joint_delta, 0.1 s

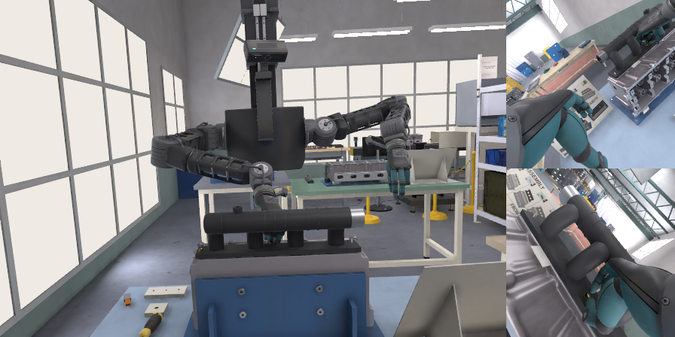R joints 85 23 -102 95 30 -64 69, 625 -8 259, 30 -15 -94, 91 34 23, 4, tips 17 34 106, 19 61 107, 6 44 72, -10 40 65. L joints 34 109 -41 130 83 -42 26, 430 398 348, 0 -1 -100, -99 17 0, 80, tips 15 1 124, 23 -95 125, 6 -95 126, -10 -40 66. Torso joints 404. Base. Camera 1544 -35 583, -99 -1 -12, -1 100 -5

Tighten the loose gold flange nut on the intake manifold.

R498500504495513518485501t500500500i501500500m500500499r500500501 L500500500500501500499499t500500500i500500500m500500500r500500500 B500500500
